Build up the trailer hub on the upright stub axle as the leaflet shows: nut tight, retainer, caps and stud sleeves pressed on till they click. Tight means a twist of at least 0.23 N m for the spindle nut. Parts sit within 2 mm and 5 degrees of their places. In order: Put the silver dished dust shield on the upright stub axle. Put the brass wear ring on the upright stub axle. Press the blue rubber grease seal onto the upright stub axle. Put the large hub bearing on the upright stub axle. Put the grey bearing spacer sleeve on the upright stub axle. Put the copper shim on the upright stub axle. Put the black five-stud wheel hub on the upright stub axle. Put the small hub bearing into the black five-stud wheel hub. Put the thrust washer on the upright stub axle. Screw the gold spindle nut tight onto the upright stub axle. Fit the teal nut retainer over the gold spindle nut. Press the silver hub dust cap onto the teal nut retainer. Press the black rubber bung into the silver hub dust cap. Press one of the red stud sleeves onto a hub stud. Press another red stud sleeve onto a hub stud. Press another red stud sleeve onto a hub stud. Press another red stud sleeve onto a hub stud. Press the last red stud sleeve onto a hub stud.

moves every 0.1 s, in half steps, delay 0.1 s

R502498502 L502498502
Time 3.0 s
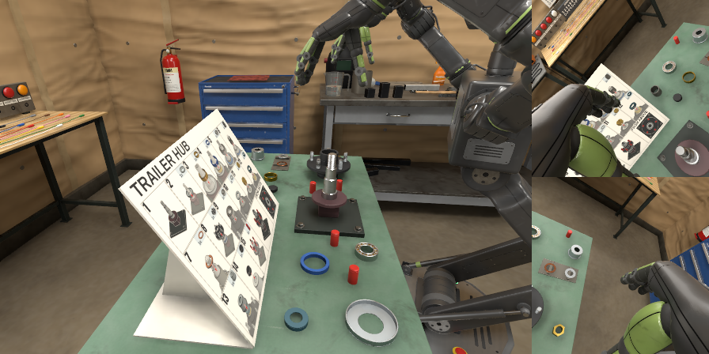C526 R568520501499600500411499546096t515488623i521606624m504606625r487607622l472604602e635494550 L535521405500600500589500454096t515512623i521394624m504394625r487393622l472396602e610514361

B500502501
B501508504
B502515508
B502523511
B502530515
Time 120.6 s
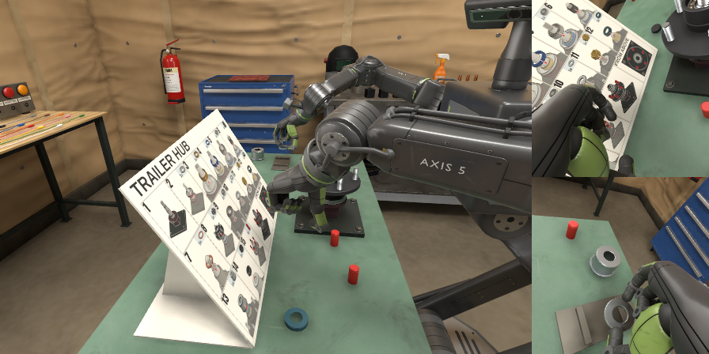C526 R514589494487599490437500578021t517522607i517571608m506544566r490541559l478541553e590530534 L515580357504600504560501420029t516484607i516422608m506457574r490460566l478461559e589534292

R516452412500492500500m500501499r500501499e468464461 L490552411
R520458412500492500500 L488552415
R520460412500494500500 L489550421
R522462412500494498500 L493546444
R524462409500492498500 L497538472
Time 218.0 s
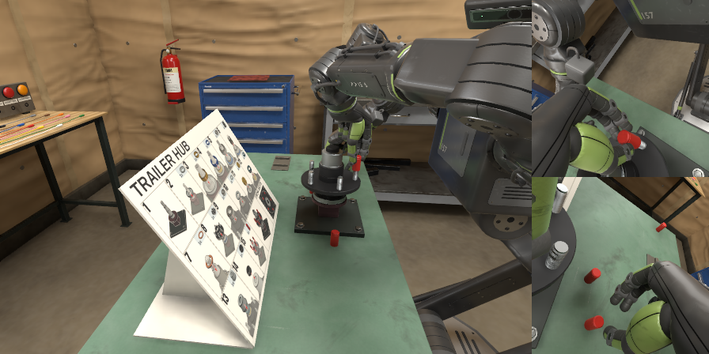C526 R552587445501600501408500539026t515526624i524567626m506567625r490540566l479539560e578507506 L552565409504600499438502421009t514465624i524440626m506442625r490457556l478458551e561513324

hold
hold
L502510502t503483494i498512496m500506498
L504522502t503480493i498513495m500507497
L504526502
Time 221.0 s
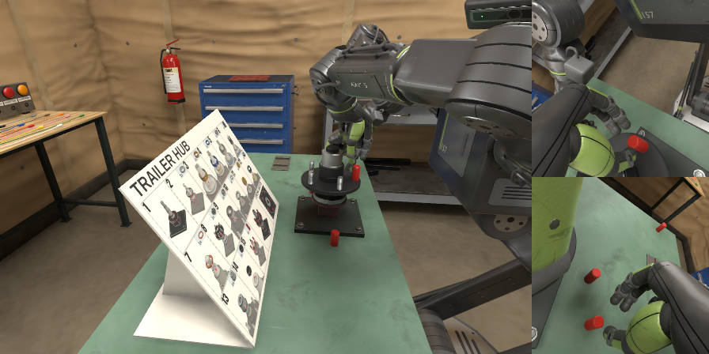C526 R552587445500600501408500539026t515526624i524567626m506567625r490540566l479539560e577508505 L552565409504600499438502421022t515471624i524435625m506435625r490459565l478461559e561513324

R504528498
R504538496498502500500
R502540496
R502534500
R502524500
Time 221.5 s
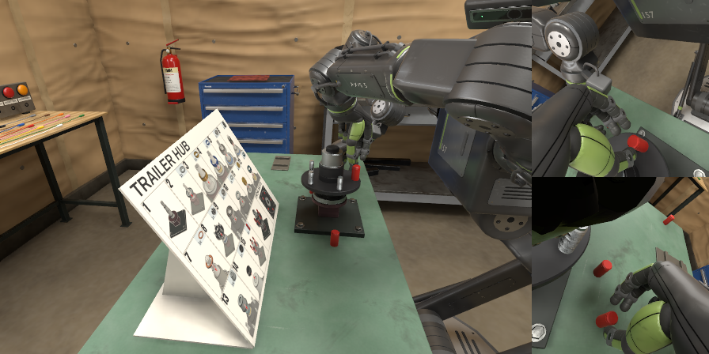C526 R552597444501600500409501540026t515526624i524567626m506567625r490540566l479539560e572513502 L552565409504600499438502421022t515471624i524435625m506435625r490460566l479461560e561513324

hold
hold
R502498502
hold
L502496498500498500500t500502500i500498500m500498500
L499488484500486498500
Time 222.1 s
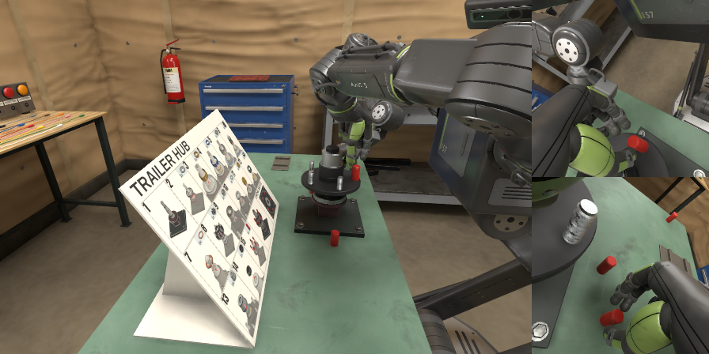C526 R552599444501600500408501540026t515526624i524567626m506567625r490540566l479539560e572514502 L552565409504600499439502421023t515472624i524434625m506434625r490460566l479461560e561513324

L497480468500472496500t500502500
L494476458499466494500
L492476457499464494500
L490480457499464494500
L486484457499464494500
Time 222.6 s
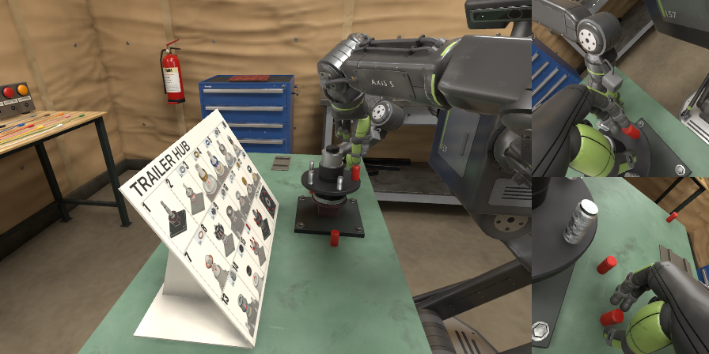C526 R552598444501600500408501540026t515526624i524567626m506567625r490540566l479539560e572514502 L550560398509600501466504406026t515474624i524433625m506433625r490460566l479461560e571514312

L484488457499462494500
L482490457499462494500
L480494458499464494500
L478500458499466494500
L478512462499464494500
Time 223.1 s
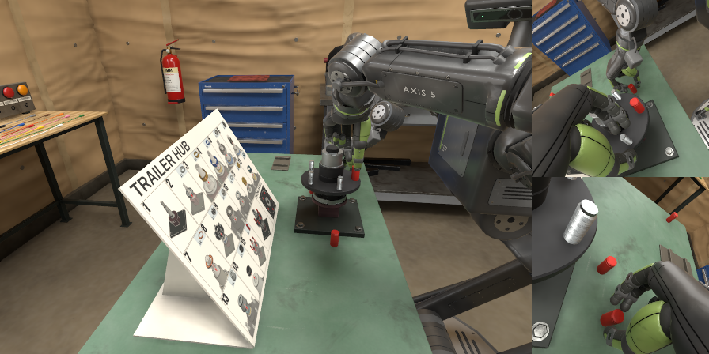C526 R552599444501600500408501540026t515526624i524567626m506567625r490540566l479539560e572514502 L544558386514599505501505400026t515474624i524433625m506433625r490460566l479461560e581519301

L479524470499464494500
L482534480499464494500
L485540489498464496500
L490544497498464496500
L494544503500464496500
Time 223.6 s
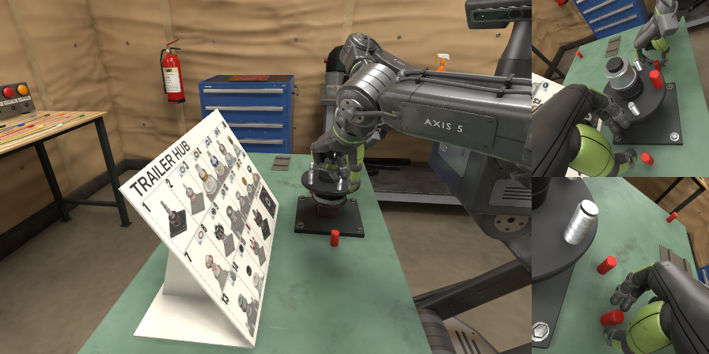C526 R552599444501600500408501540026t515526624i524567626m506567625r490540566l479539560e572514502 L539569381517598510536504407026t515474624i524433625m506433625r490460566l479461560e586524296

L496544504499464494500
L494546505499464494500
L495546507500464496500
L497546506500466496500
L498544504500476496500e496506500
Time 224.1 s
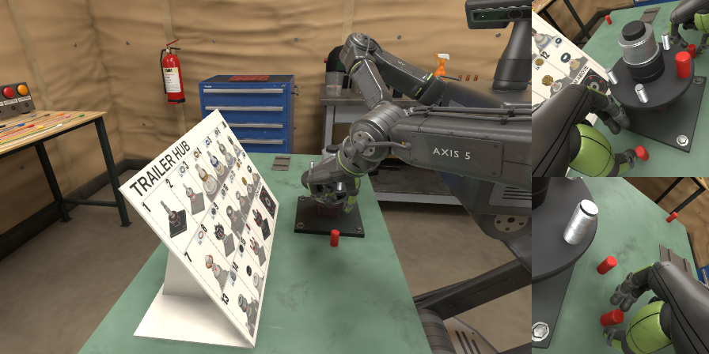C526 R552599444501600500408501540026t515526624i524567626m506567625r490540566l479539560e572514502 L537582382518597516565501424026t515474624i524433625m506433625r490460566l479461560e588525295

L500540504500488498500
L502524502500494500500
hold
hold
hold
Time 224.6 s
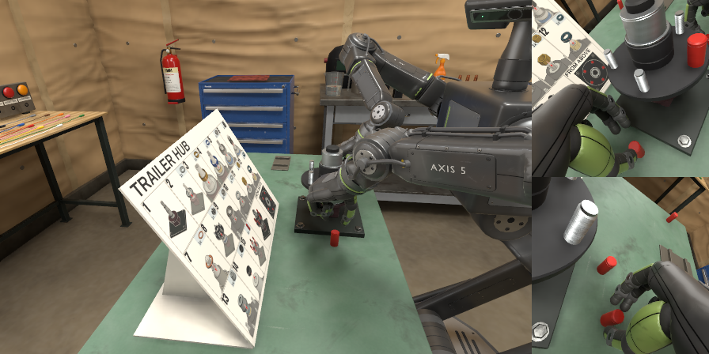C526 R552599444501600500408501540026t515526624i524567626m506567625r490540566l479539560e572514502 L537588382518597517570500428026t515474624i524433625m506433625r490460566l479461560e587526295

hold
Rt500505500i500494500m500495500
hold
Rt500505500i500494500m500495500
Rt500504500i500494500m500495500
Rt500504500i500494500m500495500
Rt499500500i500494500m500495500
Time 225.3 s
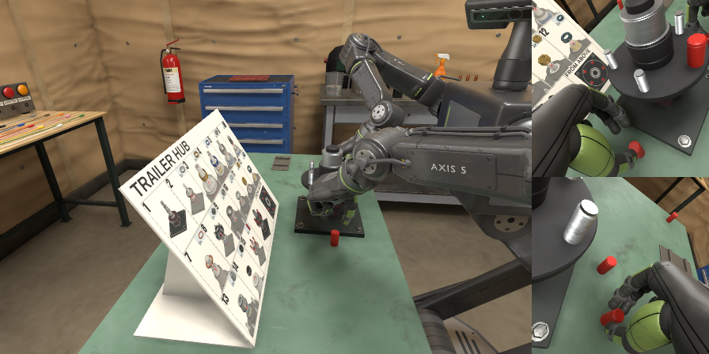C526 R552599444501600500408501540013t516532625i524559626m506560625r490540566l479539560e572514502 L537588382518597517570500428026t515474624i524433625m506433625r490460566l479461560e587526295

Rt500503499i499498499m500499499
Rt500508497i499497498m500498498r500500498l500500499
Rt501514496i499497498m500497498r500500497l500500497
Ri499495498m499495498r500500497l501500497
R502490500r500500497
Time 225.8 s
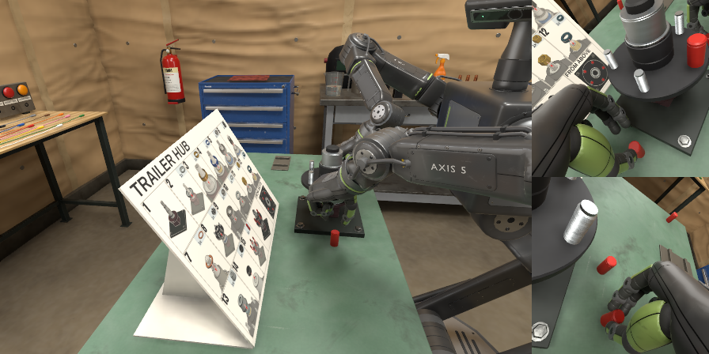C526 R552599444501600500408501540010t515533624i524558625m507560625r490540564l479539558e572514502 L537588382518597517570500428026t515474624i524433625m506433625r490460566l479461560e587526295

R502474500t501510497r500500497l501501498e512480501
R499454494r500500497l500500498e518468500
R497436484r500500497l500500498e522464496
R494422472r500500497l500500498e523460490
R491414465 L502498502
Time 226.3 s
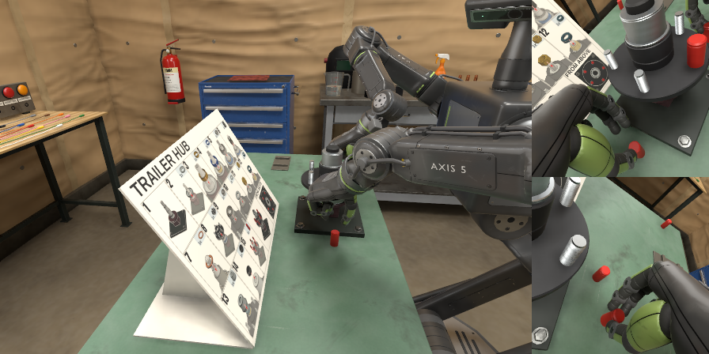C526 R551587441501600500409500540010t515534624i524558625m506559625r490540560l479539554e576506501 L537588382518597517570500428026t515474624i524433625m506433625r490460566l479461560e587526295

R488408461500498502500r500501498l500501498
R488408459
R488416459
R488428457i498494498r500501499l500501499
R488450459
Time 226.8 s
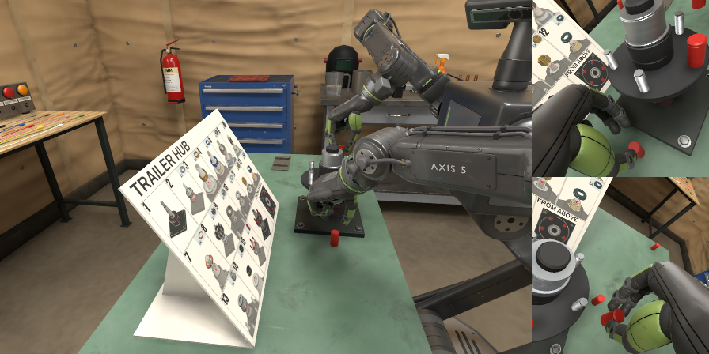C526 R548564430500600500408500540010t515534624i524558625m506559625r490541557l479541552e581497494 L537588382518597517570500428026t515474624i524433625m506433625r490460566l479461560e587526295

R489480465
R494500478i499494498r499501499l500501499
R497502492
hold
hold
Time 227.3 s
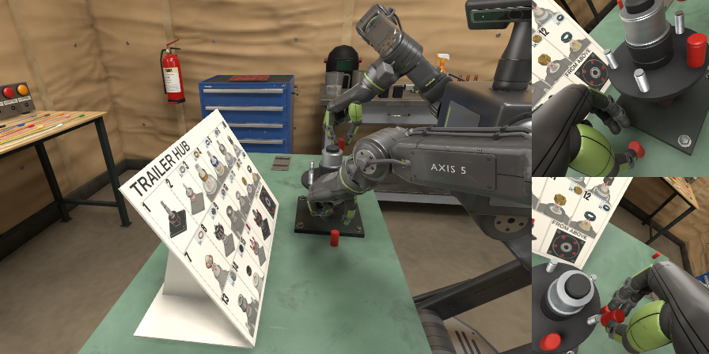C526 R545560423500600500408500540010t515534624i524558625m506559625r490542556l478542551e579497489 L537588382518597517570500428026t515474624i524433625m506433625r490460566l479461560e587526295

hold
R502500500
R500504498
R498506498
R498506498e499498492
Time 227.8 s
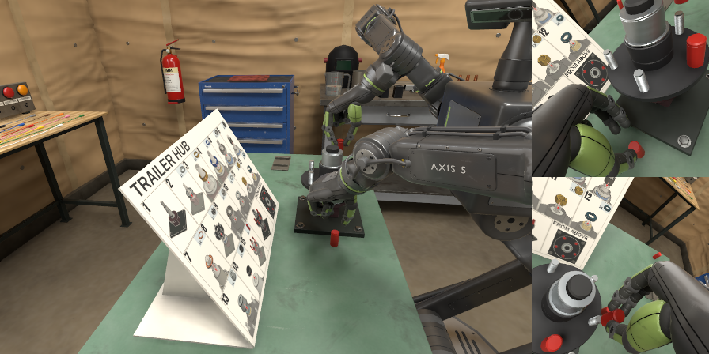C526 R545561422500600500408500540010t515534624i524558625m506559625r490542556l478542551e579497488 L537588382518597517570500428026t515474624i524433625m506433625r490460566l479461560e587526295

R498508498
R500508500
R502508500
R502508502
R502508502
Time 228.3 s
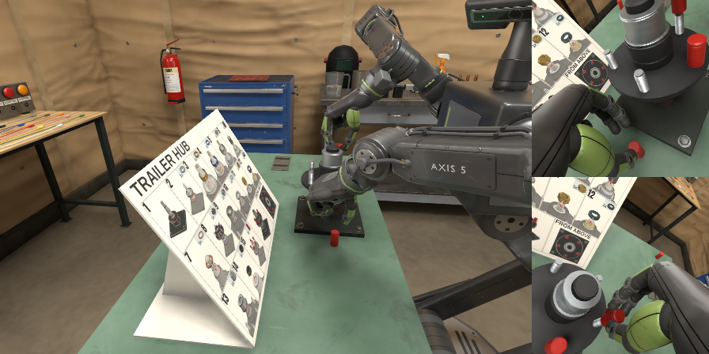C526 R544564422500600500408500540010t515534624i524558625m506559625r490542556l478542551e578498487 L537588382518597517570500428026t515474624i524433625m506433625r490460566l479461560e587526295

R502508502
R502506502
hold
hold
hold
R502510502t501515495i499491497m500492496r500501500
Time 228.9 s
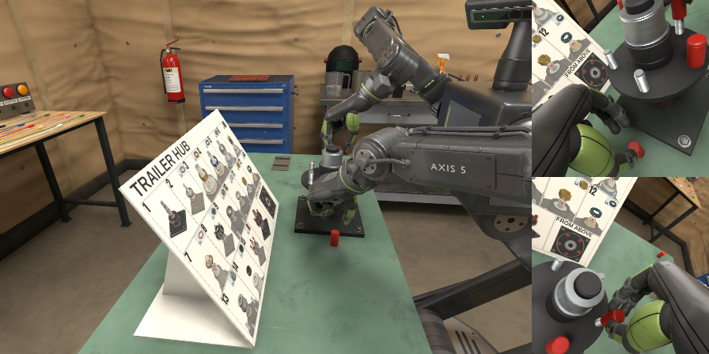C526 R544565422500600500408500540010t515534624i524558625m506559625r490542556l478542551e577498487 L537588382518597517570500428026t515474624i524433625m506433625r490460566l479461560e587526295

R500524502t501518494i498490497m500491496
R500526500t501519494m500490496
R502522500i498490496
R502518502t502519493
R502514504
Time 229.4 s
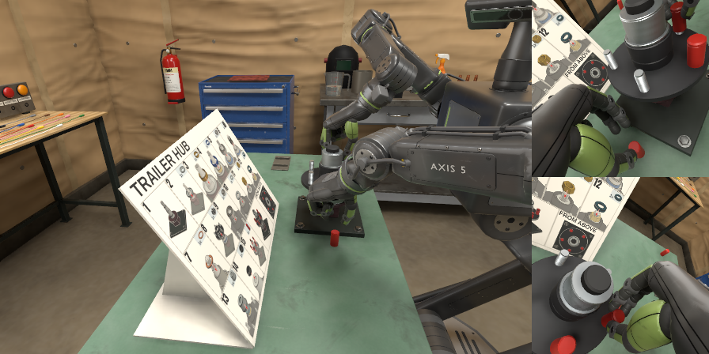C526 R544571422500600500408500540009t515534624i524557625m506559625r490543556l478542551e575501486 L537588382518597517570500428026t515474624i524433625m506433625r490460566l479461560e587526295

R502512502
R502516502
R502516502
hold
hold
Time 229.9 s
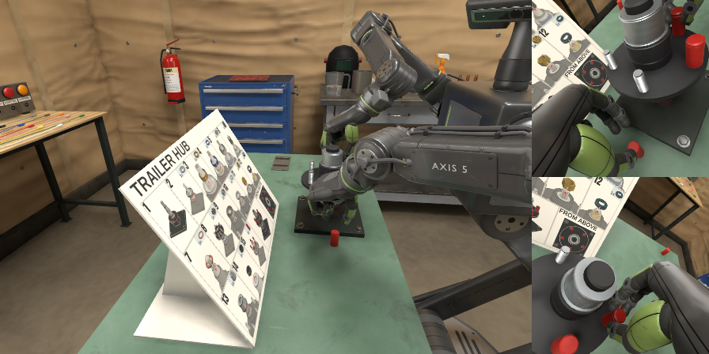C526 R544572422499600500408499540009t514534624i524556625m506558625r490543556l478542551e575501486 L537588382518597517570500428026t515474624i524433625m506433625r490460566l479461560e587526295

R502510500t501510497i499496499m500496498
R502508500t500501500i500500501m500499500
R502506502t500498500i500502500m500502500
R502504502t500496500i500504499m500504500
R502498502t500496500i500505499m500504500
R502492502
R502480502i500504500m500502500r500498502l500499501
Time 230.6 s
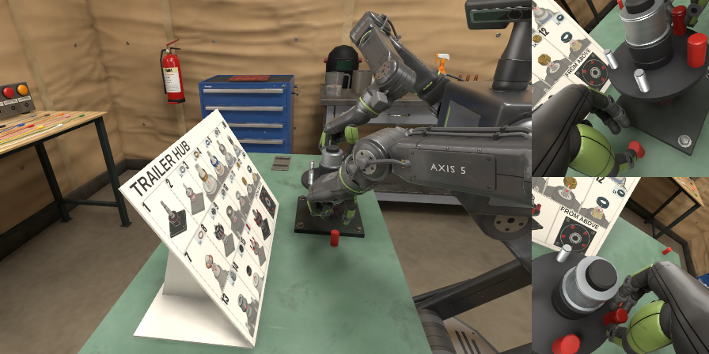C526 R544573422500600500408500540018t514529624i524561625m506563625r490543556l478542551e575501486 L537588382518597517570500428026t515474624i524433625m506433625r490460566l479461560e587526295

R502472502t501500500r500497504l501497503
R502470502t501500500i499503500m500501500r500498506l501498506
R502470502i499502501l501499504
R502480502m500501501r500500503l500500502
Rr500500502l500500502
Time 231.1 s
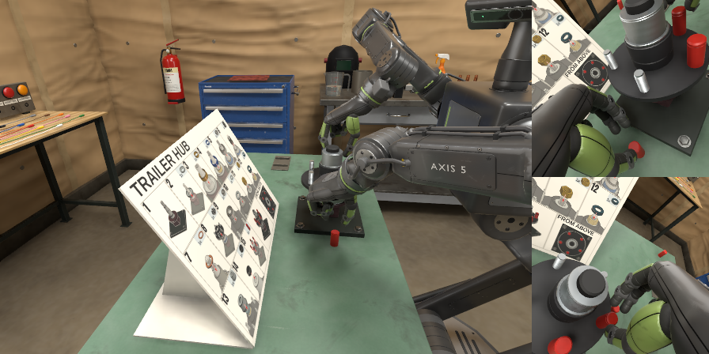C526 R544566422500600500408500540022t515529624i523565625m506565625r490540562l479540556e577499487 L537588382518597517570500428026t515474624i524433625m506433625r490460566l479461560e587526295

Rr500500502
Rr500500502
Rr500500502l500500502 L502500502
Rr500500502 L502512502
L504526502498500500500
L504534502
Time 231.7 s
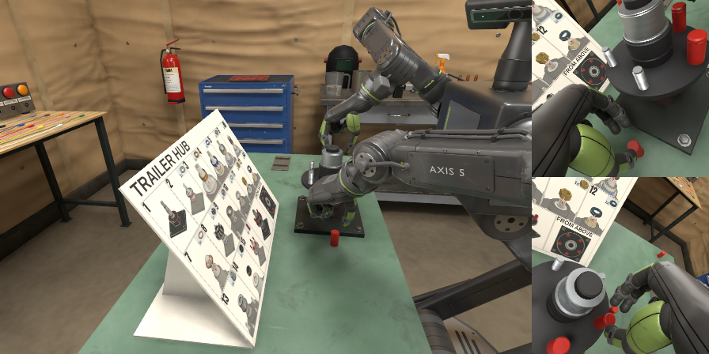C526 R544566422500600500408500540022t515528624i523566626m506566626r490540566l478540559e577499487 L537591382518597517570500428026t515474624i524433625m506433625r490460566l479461560e586526296

L502538502
L502532502
L502522502
L502508502
hold
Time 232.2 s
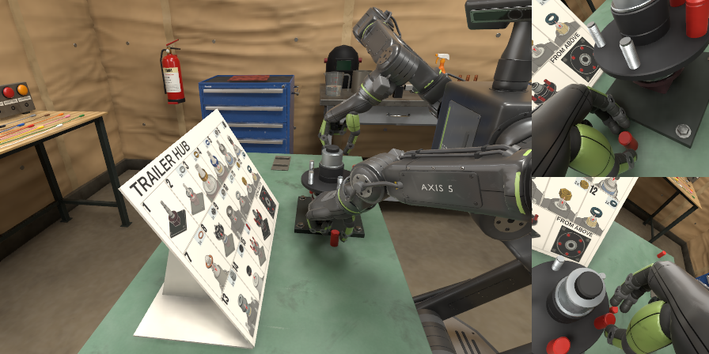C526 R544566422500600500408500540022t515528624i523566626m506566626r490540566l478540559e577499487 L537598382518597517570499428026t515474624i524433625m506433625r490460566l479461560e584527297

hold
hold
R494488519500488500500t500498500i500502500m500502500 Lt500495500i500504500m500504500
R485478533498474500500
R480482544498468500500e516510571 Lt500495500i500504500m500504500
R478494548500466500500 Lt500496500i500504500m500505500
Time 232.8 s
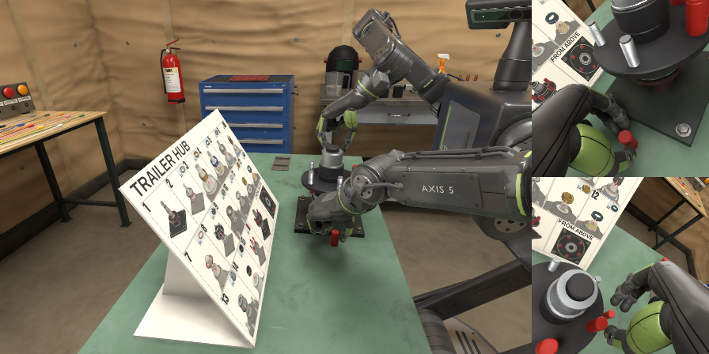C526 R542563426500600500404500528025t515527624i523567626m506567626r490540566l478540559e579500497 L537598382518597517570500428018t515469624i524436625m506436625r490460566l479461560e584527297

R478512544500466502500 Lt500496500i500504500
R479530538498466500500 L502500500t500496500i500504500m500505500
R485540529498466500500 Lt500501500i500499500m500502500
R488544525500466500500 Lt500496498i500501499m500501499
R490548523500466500500 Lt501491497i499503499m500503498r500500498l500500498
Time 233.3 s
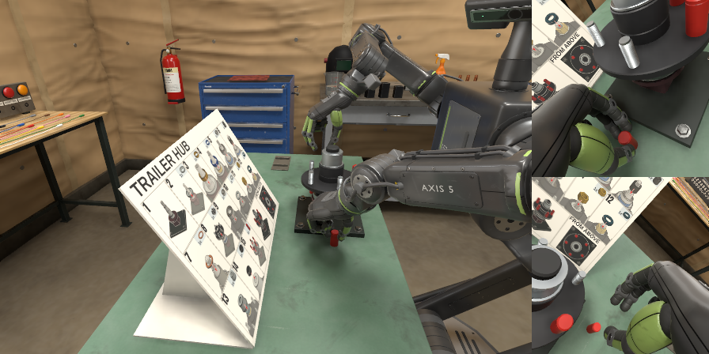C526 R536570436500600500400500495026t515526624i523567626m506568626r490540566l478540559e580511514 L537598382518597517570500428013t515468625i524439625m506440626r490460566l479461560e584527296

R490548523498466502500 L502496500r500500497l501500497
R492548523498468502500 L502482502t500494499m500502499
R492548519498470500500 L498466500i500504499m500503499r500500497l501499497
R495544514500478500500e502530520 L489448493500502502500r500500497
R499538508500490500500e499518508 L481434486500504502500t500493498m500504499l500500498
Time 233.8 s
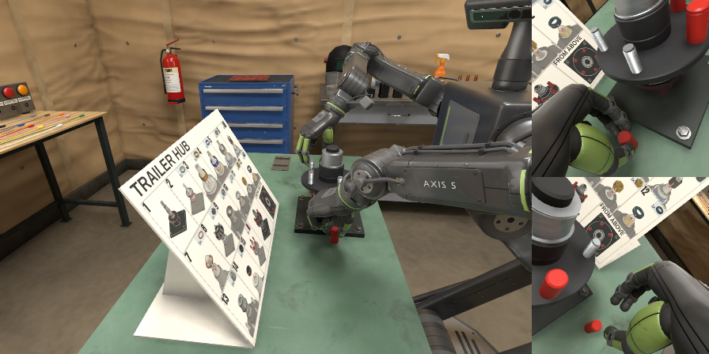C526 R533583442500600500406500466026t515526624i523567626m506568626r490540566l478540559e582523524 L536594382517597517570500428011t515466624i524439625m507440625r490460562l479460556e586527295

R500520504 L471422491500506500500i499504499r500500497l500500498
R502506502 L466416501500508498500
L466414521500508500500r500499497l500499498
L470416541500508500500l500499498
L473422555498506500500
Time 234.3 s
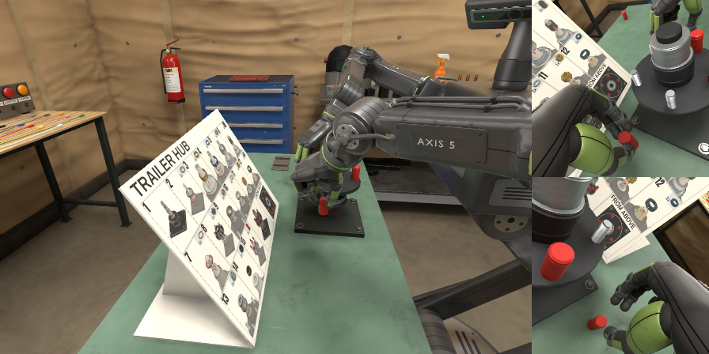C526 R532588442500600500407500463026t515526624i523567626m506568626r490540566l478540559e581524524 L528572383518597516565500424011t515466624i524439625m507440625r490459558l479460553e582518301

L477430562500506502500r500499499l500499499
L490452567500506502500
L500474568500506500500
L505492556t501492498r499499499
L505502536502502500500
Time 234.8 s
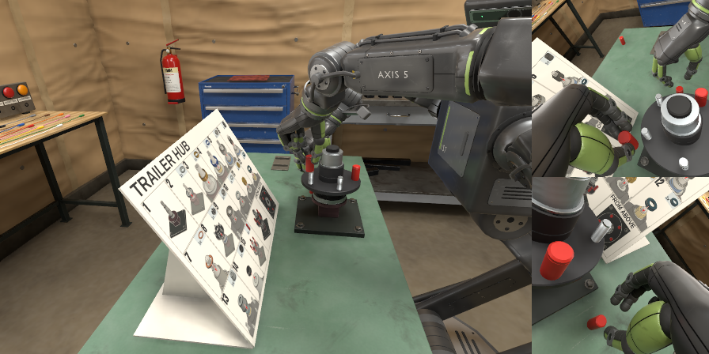C526 R532588443500600500407500463026t515526624i523567626m506568626r490540566l478540559e581524524 L524559400519597514560500420011t515466624i524439625m507440625r490458557l478458551e574508314

L506502518
hold
hold
hold
L502500500
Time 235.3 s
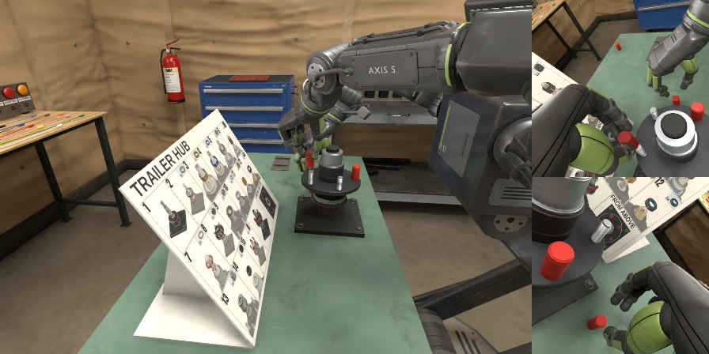C526 R532588442500600500407500463026t515526624i523567626m506568626r490540566l478540559e581524524 L524560404519597515560500420011t515466624i524439625m507440625r490458556l478458551e573507315

L504504500
L506508499
L506508501
L506508501
L504508502
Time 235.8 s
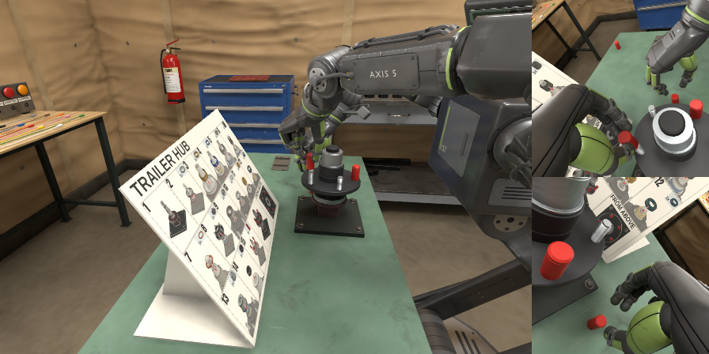C526 R532588442500600500407500463026t515526624i523567626m506568626r490540566l478540559e581524524 L525562404519597515560500420011t515466624i524439625m507440625r490458556l478458551e573508315

L504508500
L502508500
L502508500
L502508502
L502506502
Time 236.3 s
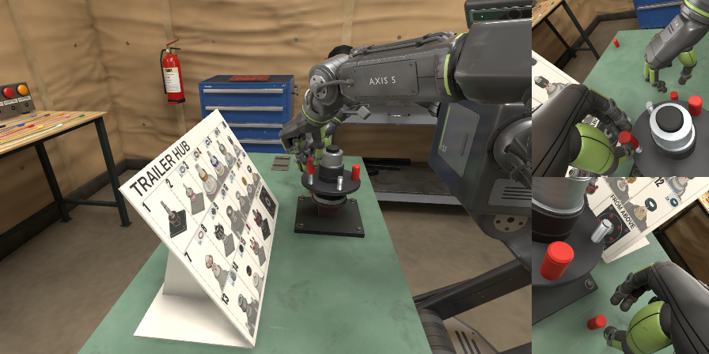C526 R532588442500600500407500463026t515526624i523567626m506568626r490540566l478540559e581524524 L525565403519597515560500420011t515466624i524439625m507440625r490458556l478458551e573509315

hold
hold
hold
L502508502t501488496i499507498m499507497
L502520502t501485495i499508497r500499500
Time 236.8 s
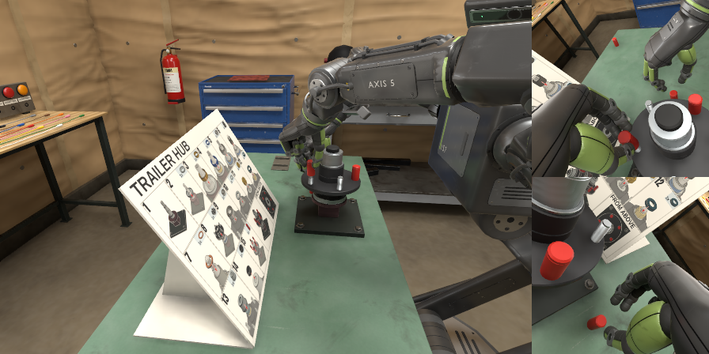C526 R532588442500600500407500463026t515526624i523567626m506568626r490540566l478540559e581524524 L525566404519597515560500420011t515466624i524439625m507441625r490458556l478458551e572509315

L502526502i499509497m499508496
L502522500
L502516500t501485495m500507497
L502512500
L502514500t501484494
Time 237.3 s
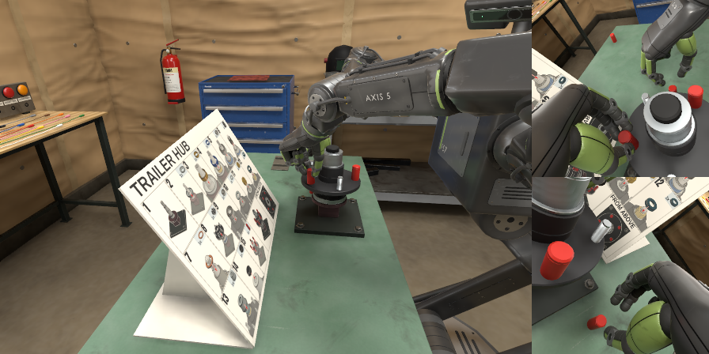C526 R533588442500600500407500463026t515526624i523567626m506568626r490540566l478540559e581524524 L525571404519597515560501420009t515465624i525440625m506442624r490457556l478458551e571510315

L502518500498500500500t501482494i497509497m500507497
Lt501481493i497510497m500508497l500500499
hold
hold
R500514500 L504512500t500490497i499505498m500504498
R498530500 L504508500t500499500i500500499m499500500l500500501
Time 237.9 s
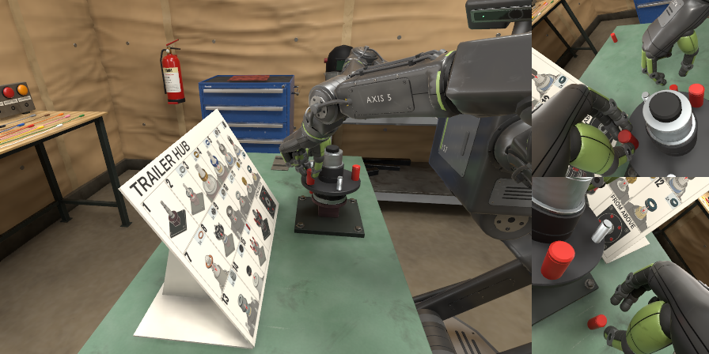C526 R533588442500600500407500463026t515526624i523567626m506568626r490540566l478540559e581525524 L525572404518597515560501420009t516465624i524440625m506442624r490457556l478458551e571510315

R500538500 L502506500t500502500i500498500m500498500
R500538500 L502502500t500504500i500496500m500496500
R502532500 L502496500t500504500m500495500
R504522500500500500500 L504488502m500497500
R504510502 L504480502m500498500r500502503l501502502
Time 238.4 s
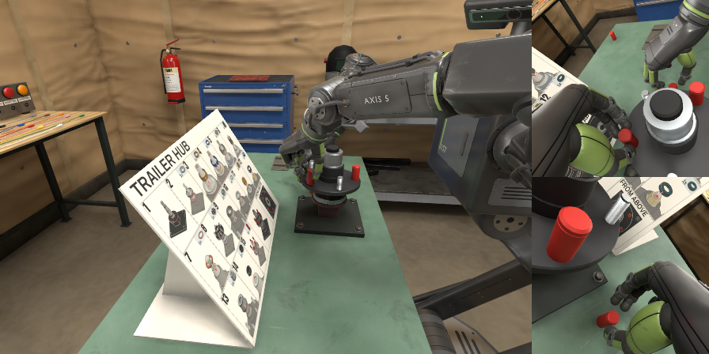C526 R532598442500600500407500463026t515526624i523567626m506568626r490540566l478540559e578530523 L525572404519597514560500420018t515470624i524436625m506437624r490457556l477458551e571510315

L502472502t500501500m500498501r500501504l501501503
L500468502t500501500r500502506l501502505
L500470502r500500504
L502482500r500500503l500500502
L502492500t500501500r500500502l501500502
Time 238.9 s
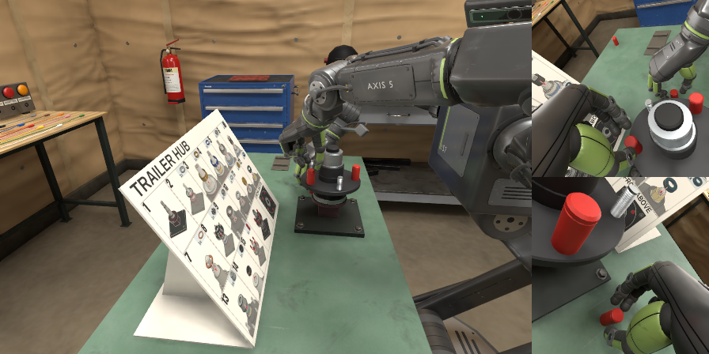C526 R532599442500600500407500463026t515526624i523567626m506568626r490540566l478540559e578531524 L525565404519597514560500420021t515471624i524435625m506435625r490459563l478461557e572508315

Lr500500502
hold
Rt500505500i500495500m500494500 L502496498t500506500i499493500m500493500r500501501l500500502
L502492480498498502500t500518500i499482500m500481500r500501501
Ri500494500m500494500 L502486458496494504500t500518500i500482500m500482500
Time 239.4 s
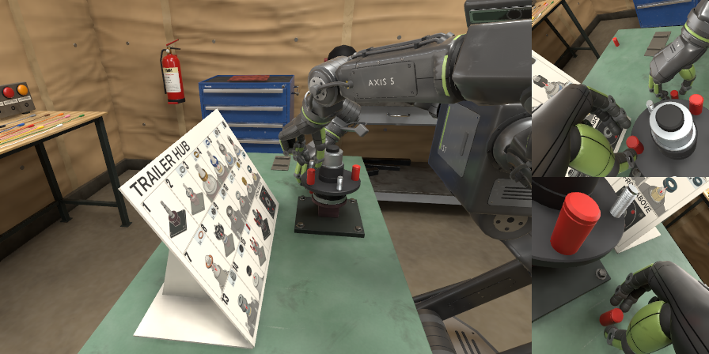C526 R532599442500600500407500463019t515530624i523564626m506563626r490540566l478540559e578531524 L525564402518597514560500420036t515478624i524428625m506427625r490459565l479461559e573509314

Rt500504500i500494500m500494500 L502478436494488505500i500488500
Ri500494500m500494500 L503474421493486507500r500500501
Rt500499500i500498499m500494499 L502474413493486507500
Ri500500499m500494499 L504478409493486507500
Rt501504499i500497499m500499499 L506482409491486507500
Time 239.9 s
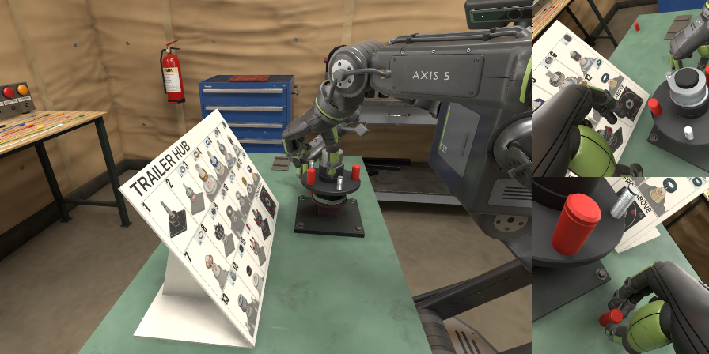C526 R532599442500600500407500463013t515530625i524559625m506555626r490540566l478540559e579531524 L525559380511599510570500428060t515491624i524416625m506416625r490459566l478461560e587513301

Rt501511498i499494499m500499499r500500498l501500499 L510486411491486507500
Rt501510498i499495499r500500497l501500497 L512490409491486507500
R502494500t501509498i499495499m500497499 L512492409490486505500
R502480500i499494498m500496498r500500497l501500498 L512496411490486505500
R502462502t501509497r500500497l501500498 L514498414491486507500
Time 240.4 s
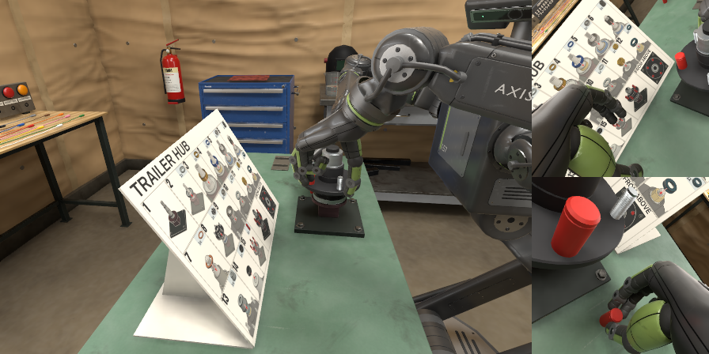C526 R532597442500600500407500463010t515532624i524559626m506556625r490540563l479540556e579530524 L526556354503600504579500439060t515491624i524416625m506416625r490459566l478461560e599528290

R502440498500494500500l500500498 L513498426492488505500
R503420494500490500500t501510497i499494498r500500497l500500498 L511498445494490503500
R505408486500486500500l500500498e518450494 L507498471
R504402478500484500500r500501497l500501498 L503498492496498500500
R505400469500482500500l500501498
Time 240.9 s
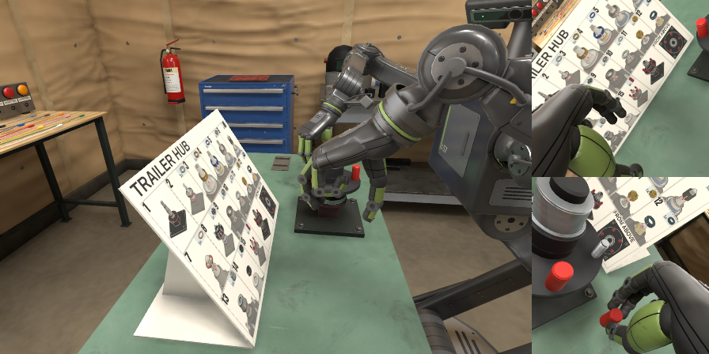C526 R533576439500600500411500454010t514532624i524558626m506556625r490540559l479540553e583519522 L528556341500600501583500445060t515491624i524416625m506416625r490459566l478461560e602541287

R507402465500482500500i498493498r500501498l500501498
R508404459500482500500t502511497r500501499
R510408453498482500500r500501499l500501499e495462464
R511418443498482500500r500501499e490462453
R512432429500482500500r499501499
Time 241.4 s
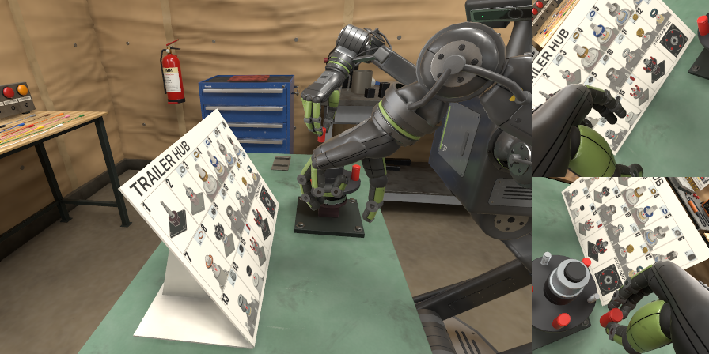C526 R535550426500600500420500440010t515532624i524558626m506556625r490542557l478542551e582509513 L528556341500600500583500445060t515491624i524416625m506416625r490459566l478461560e602540287

R515456416500482500500i499492497r499502499
R516476406500484502500t502512497
R515500404500484500500
R514520410498484500500e473498428
R511546441498484500500
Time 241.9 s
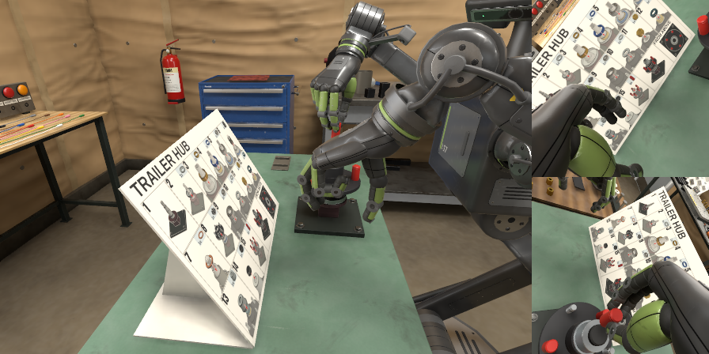C526 R539547400500600501431501427009t515533624i524558626m506556625r490543556l478542551e574505493 L528557341500600500583500445060t515491624i524416625m506416625r490459566l478461560e602540287

R507564471498486502500
R503560494498490502500
R502544502500494500500
R502522502500496500500
hold
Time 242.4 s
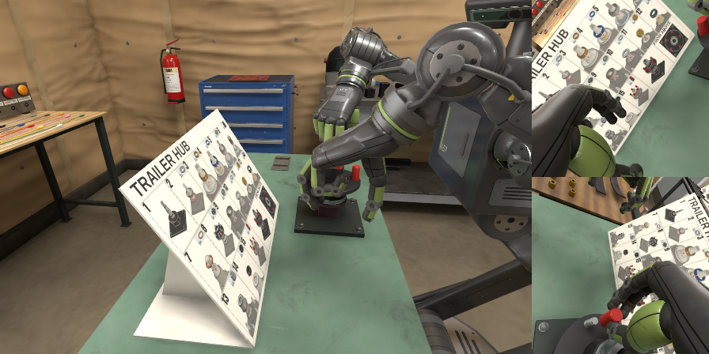C526 R539560396500600501438500421009t515533624i524558626m506556625r490543556l478542551e570511492 L528557341500600500583500445060t515491624i524416625m506416625r490459566l478461560e602540287

R502498502
hold
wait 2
L502496504
hold
hold
